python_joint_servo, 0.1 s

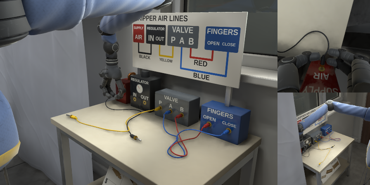R joints 98 12 -113 76 -70 10 83, 885 11 37, 3 0 -100, 31 95 1, 19, tips 0 -21 158, 15 21 160, -15 19 160. Torso joints 605. Camera -191 -627 447, 87 40 -29, 42 -91 -1
arm.servo_j([1.703, 0.206, -1.977, 1.333, -1.217, 0.178, 1.451])
arm.gripper.move(0.019)
arm.move_thumb(0.000, -0.021, 0.158)
arm.move_index(0.015, 0.021, 0.160)
arm.move_middle(-0.015, 0.019, 0.160)
torso.move(0.605)

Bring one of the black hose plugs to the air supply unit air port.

arm.gripper.move(0.009)
arm.move_thumb(0.000, -0.016, 0.158)
arm.move_index(0.015, 0.017, 0.160)
arm.move_middle(-0.015, 0.014, 0.160)
